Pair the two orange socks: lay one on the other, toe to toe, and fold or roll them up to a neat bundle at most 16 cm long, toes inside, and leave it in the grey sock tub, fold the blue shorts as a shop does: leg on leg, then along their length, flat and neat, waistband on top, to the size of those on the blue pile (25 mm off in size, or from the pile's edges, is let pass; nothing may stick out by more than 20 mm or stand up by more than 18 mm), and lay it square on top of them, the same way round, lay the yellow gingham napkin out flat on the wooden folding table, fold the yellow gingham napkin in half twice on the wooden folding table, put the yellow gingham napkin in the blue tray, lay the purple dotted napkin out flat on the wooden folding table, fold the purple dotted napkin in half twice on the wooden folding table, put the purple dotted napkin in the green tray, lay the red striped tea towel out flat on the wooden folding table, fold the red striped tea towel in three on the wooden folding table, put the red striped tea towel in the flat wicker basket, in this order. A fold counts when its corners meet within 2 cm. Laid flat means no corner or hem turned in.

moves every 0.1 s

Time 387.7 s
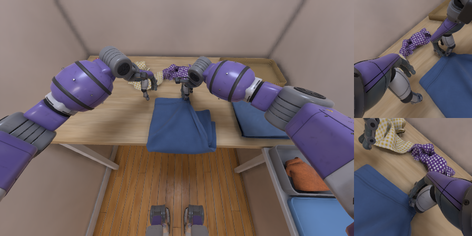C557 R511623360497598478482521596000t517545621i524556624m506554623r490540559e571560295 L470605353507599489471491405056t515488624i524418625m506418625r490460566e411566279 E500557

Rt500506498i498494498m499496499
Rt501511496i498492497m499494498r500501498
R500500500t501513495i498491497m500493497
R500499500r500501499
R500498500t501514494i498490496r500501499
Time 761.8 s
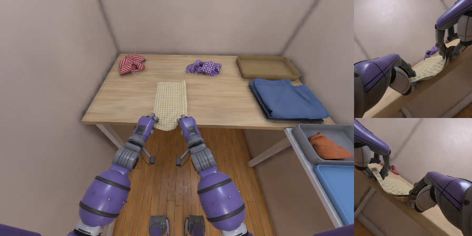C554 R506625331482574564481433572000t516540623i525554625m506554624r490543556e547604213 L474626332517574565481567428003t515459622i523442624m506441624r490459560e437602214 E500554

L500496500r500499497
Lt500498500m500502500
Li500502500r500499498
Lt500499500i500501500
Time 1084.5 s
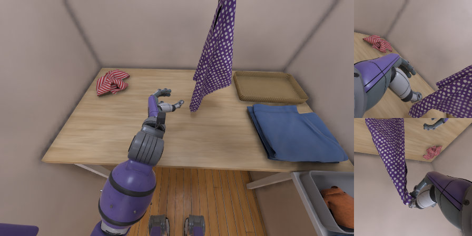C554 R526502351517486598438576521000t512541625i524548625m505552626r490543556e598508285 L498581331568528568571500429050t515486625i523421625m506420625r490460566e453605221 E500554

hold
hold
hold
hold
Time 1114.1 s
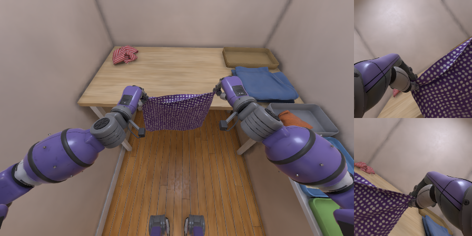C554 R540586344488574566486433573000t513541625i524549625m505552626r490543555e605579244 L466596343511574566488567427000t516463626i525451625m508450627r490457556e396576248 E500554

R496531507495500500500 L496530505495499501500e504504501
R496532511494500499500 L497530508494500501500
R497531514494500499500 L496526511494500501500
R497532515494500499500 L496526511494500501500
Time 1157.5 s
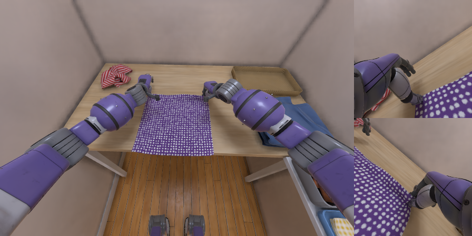C554 R538621371496598520482479596000t514542625i524549625m505552626r490543555e587574275 L462620389500587550500550413060t515491624i524416626m506416625r490460566e426578279 E500554

hold
R502502504494503500500
R503503508488506499500
R503502510486507498500
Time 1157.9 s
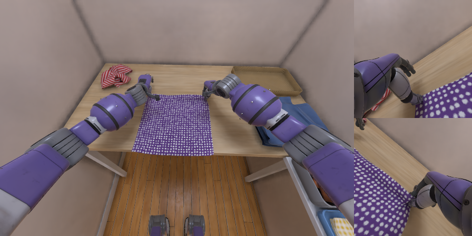C554 R539622372498599510488490599000t514542625i524549625m505552627r490543555e585573279 L462620389499587550500550413060t515491624i524416626m506416625r490460566e426578279 E500554

R503502509487506498500
R502501505492504499500
hold
hold
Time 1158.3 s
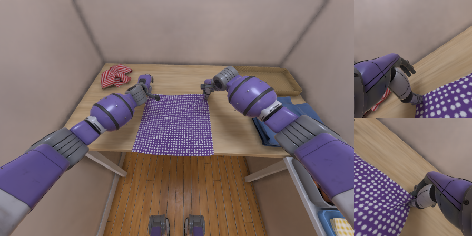C554 R540622374499600500492500600000t514542625i524550626m505552627r490543555e580570284 L462620389500587550500550413060t515491624i524416626m506416625r490460566e426578279 E500554

hold
hold
hold
hold
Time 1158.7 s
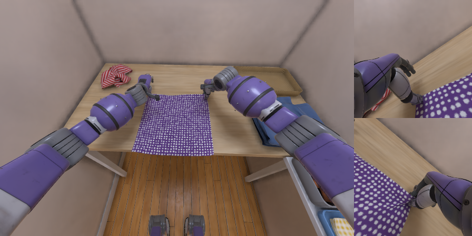C554 R540622374500600500492500600000t514542625i524550626m505552627r490543555e580570284 L462620389500587550500550413060t515491624i524416626m506416625r490460566e426578279 E500554

R500500499
hold
hold
hold
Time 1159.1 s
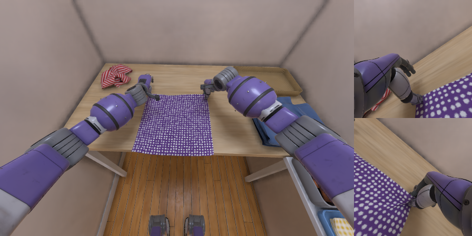C554 R540622374500600500492500600000t514542625i524550626m505552627r490543555e580570284 L462620389500587550500550413060t515491624i524416626m506416625r490460566e426578279 E500554

hold
R500499503504500500500t503518493i497490496m500491495
R500498505508500501500t502503498i500503500m501503498r500499503
R500497505510500501500t501480501i502522502m501521500r500499505
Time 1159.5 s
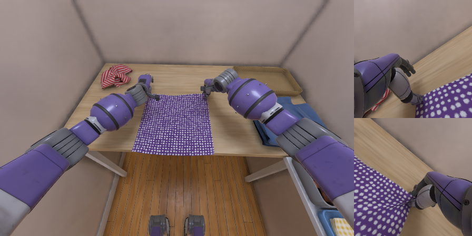C554 R540622375499600508492492599000t514542624i525552626m506556626r490542557e581571283 L462620389500587550500550413060t515491624i524416626m506416625r490460566e426578279 E500554

R500496506511500501500t501470500i500535501m501526499r500496507
R499497506511500501500t500470500i499524500m500521500r500498507
R499497506511500501500i498514498m500514499r500500505
R499498505511500501500r500501503
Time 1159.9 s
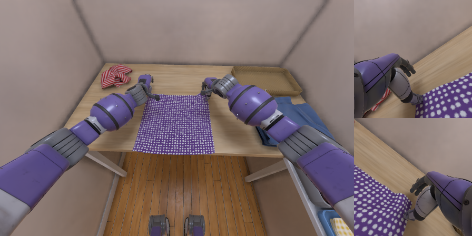C554 R540620378497597524493476597057t515510625i524582626m506582625r490540565e582574279 L462620389500587550500550413060t515491624i524416626m506416625r490460566e426578279 E500554

R500497506510500500500e502505495
R500499504506500500500
hold
hold
hold
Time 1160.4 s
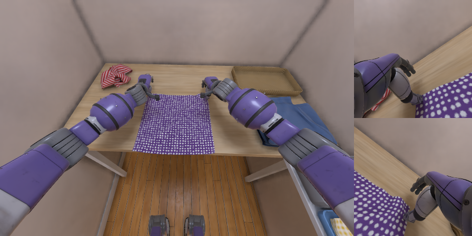C554 R539619380497595531493469595060t514509625i524584626m506585625r490540566e583575278 L462619389500587550500550413060t515491624i524416626m506416625r490460566e425578279 E500554

R500495499 L500495500
R500489499 L500489499
R501484498501500500500 L499483497
R502483496 L497482494500501500500e485492499
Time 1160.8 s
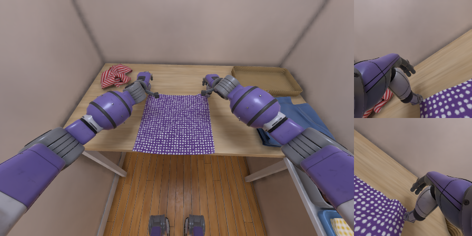C554 R540614379497595531493468595060t514509625i524584626m506585625r490540566e584574278 L462614388500587550500550413060t515491624i524416626m506416625r490460566e423576279 E500554

R504484492502499500500 L494484490500502500500
R506487489504498501500 L491487485501502500500
R507492486504498501500 L490491481501503500500
R507493484505499501500 L490492480501503499500
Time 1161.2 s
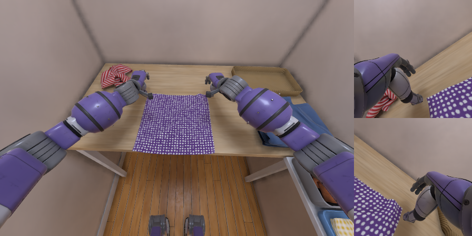C554 R542609374496593536491463593060t514509625i524584626m506585625r490540566e590574274 L458609381501586551497551414060t515491624i524416626m506416625r490460566e414574275 E500554

R507492484505499500500 L489493480500503499500
R507493484505498500500 L487493480500504500500
R507493485505498501500 L488493479501504500500
R507494485504498501500 L489493479501503500500
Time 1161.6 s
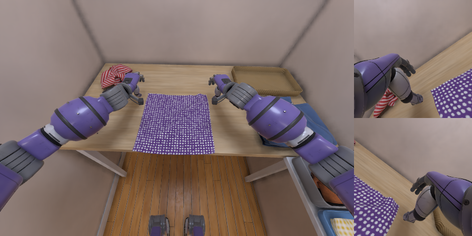C554 R545606368494590543489456589060t514509625i524584626m506585625r490540566e596575266 L454606372504585552493552415060t515491624i524416626m506416625r490460566e405573267 E500554

R507494484504498501500 L488493479501503500500e478489484
R507494485505499500500 L488492480500503500500
R506495488504499500500e511497487 L490494483500503500500
R504496492503499500500e509496491 L494496489
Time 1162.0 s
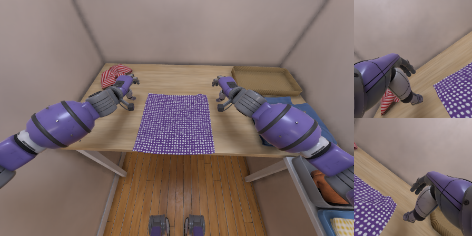C554 R548603362493587549487451586060t514509625i524584626m506585625r490540566e602575259 L449603364506585552489553416060t515491624i524416626m506416625r490460566e396568261 E500554

R503499496 L497498495500501500500
R501500498
hold
R500500500
R500501501
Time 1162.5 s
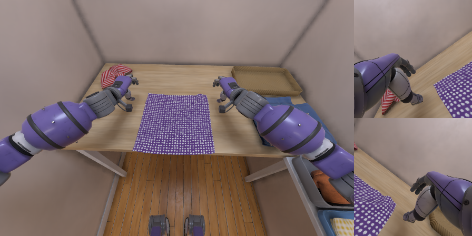C554 R548603361493587549487450586060t514509625i524584626m506585625r490540566e603574258 L449602363507585552489553416060t515491624i524416626m506416625r490460566e395567259 E500554

R498503505
R495505510
R492508515
R491510519
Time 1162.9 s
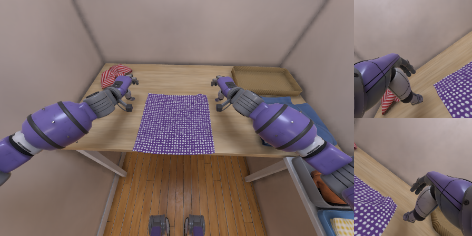C554 R547605365493587549487450586060t514509625i524584626m506585625r490540566e600576261 L449602363507585552489553416060t515491624i524416626m506416625r490460566e395567259 E500554

R490511521
R489511522
R489512521
R490511521
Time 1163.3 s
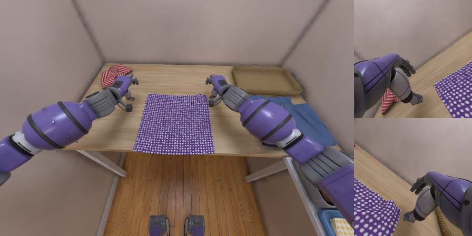C554 R542610374493587549487450586060t514509625i524584626m506585625r490540566e591578268 L449602363507585552489553416060t515491624i524416626m506416625r490460566e395567259 E500554

R490511521
R490512520
R493511516
R495510512
